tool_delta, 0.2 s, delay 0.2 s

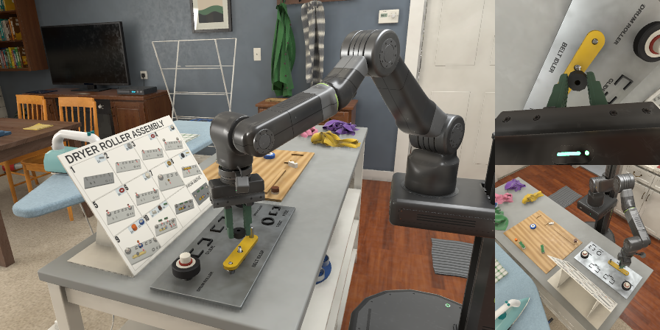R -34 403 725, 0 100 1, -96 1 -26, 27. Base. Camera 484, -1 33 94, 100 4 0

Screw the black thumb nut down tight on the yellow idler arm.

R501502516500501500473 B500500500
